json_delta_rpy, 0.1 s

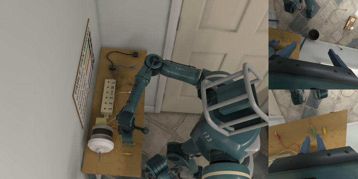R 440 -7 79, -8 0 -100, -3 100 0, 22. L 336 247 260, 0 0 -100, 0 100 0, 110. Base. Camera 406 554 1405, 2 -54 -84, -100 -6 2

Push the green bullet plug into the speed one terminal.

{"right": {"position": {"x": 0.3, "y": 0.9, "z": -8.6}, "rotation": {"roll": -0.3, "pitch": 3.0, "yaw": 0.8}}}
